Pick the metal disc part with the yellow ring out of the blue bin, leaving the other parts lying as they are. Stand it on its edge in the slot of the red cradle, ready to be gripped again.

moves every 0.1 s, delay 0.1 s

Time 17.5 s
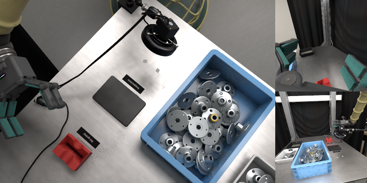C576 R447660273551507414419538455112e492577375

hold
R506501499501500501500e499496504
R514503496502500502496e498490509
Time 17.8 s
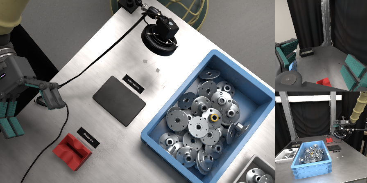C576 R448661273551508414419538456112e492576375

R523504494504501503500e497486514
R530507492506501504497e498483518
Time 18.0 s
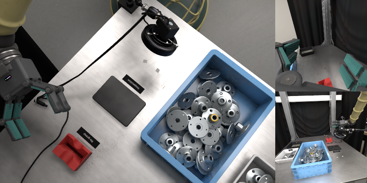C576 R453662271550511414418538457108e491573378

R539509489508501505500e499481521
R546511487510502507497e499480523
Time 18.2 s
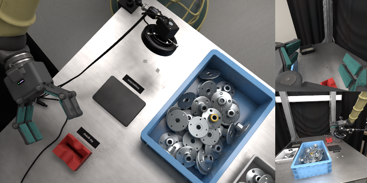C576 R461664269549517415416537460105e491569382

R552511486513502509500e499479524
R556512485515502510496e503483521
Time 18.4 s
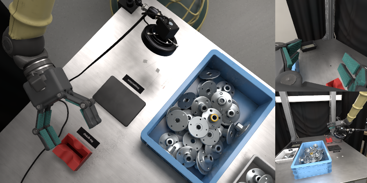C576 R472667266546528416413535464101e490565387

R558512486515503510500e507488517
R559513489515503510496e511491514
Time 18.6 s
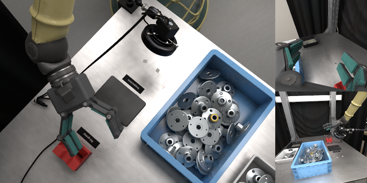C576 R485670263542540418410532470097e492562391

R560512494515503510500e505492512
R560510500515504510496e503493511
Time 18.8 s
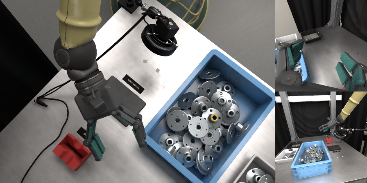C576 R499673261536552423407528475093e494561393

R550506505512503509500
R537504508508502507500
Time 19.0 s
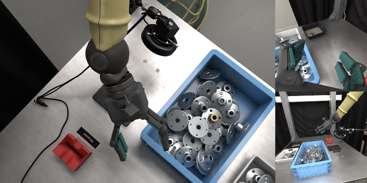C576 R510674262530562427405523480088e496560396

R529503508506502504500
R526504509505502504500
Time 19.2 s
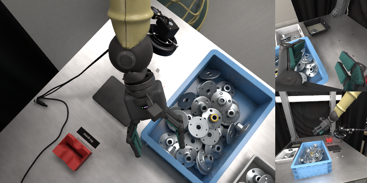C576 R517675264526566429404520483088e496559397

R524504508505501504495
R519505507e439503487
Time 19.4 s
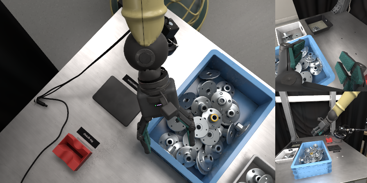C576 R523676266523569431403517485083e489558396

R508500505501500501500e431508485
R507498506501500501500e447509489
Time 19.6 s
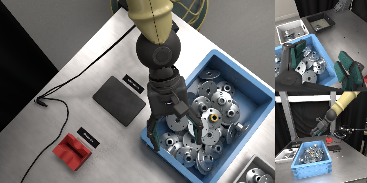C576 R524676267522570432402516485083e474560392

R508498506501500501500e478504496
R510501506501500501500e497501499
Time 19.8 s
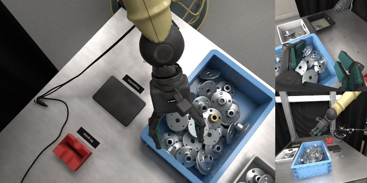C576 R526676269521570432402515486083e469561391

R509501505502501501500e502500500
R508501505e503500500
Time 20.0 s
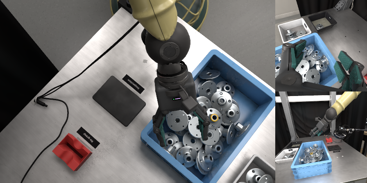C576 R528676270520571433402515487083e470561392

R509500505501500501500
R509500505501500502500
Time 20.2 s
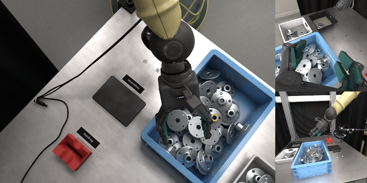C576 R530676271519572433402514487083e470561392

R509501505
R509501506501501501500
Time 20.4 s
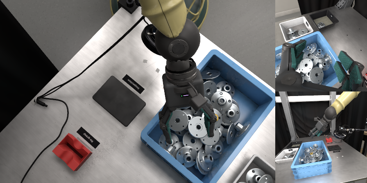C576 R532676272518573434402513487083e471561392

R509500506501501501496
R520502515502501503500
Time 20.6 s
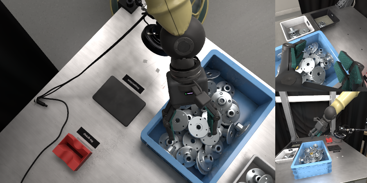C576 R534676273517573434401512488081e473560392

R535505529503502506495
R541512533503503507500
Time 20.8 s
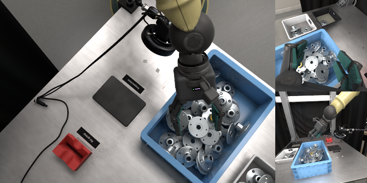C576 R541677279513575436401509490075e480559394

R537520529503503506500
R527527521503502504500e537505499
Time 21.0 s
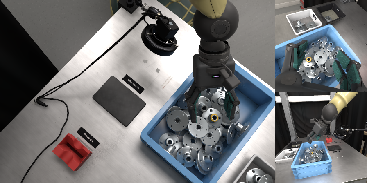C576 R549681286508577437400504492076e491558396

R518526513502501503497e531507496
R514522509501501502500e518508493
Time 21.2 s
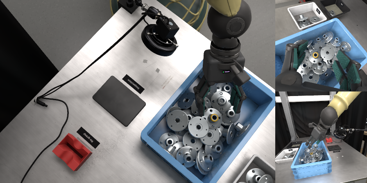C576 R552686289506578438400502493073e494559396

R511517507501501502500e502510488
R505510503e495507489
